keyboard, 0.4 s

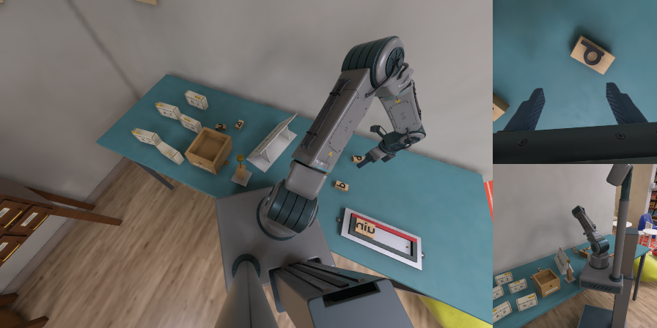R 562 680 357, -1 100 0, 88 1 48, 76. Base. Head -12 63. Camera 747, 0 89 45, 100 0 0

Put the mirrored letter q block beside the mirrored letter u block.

> d7 f6 w38 e27
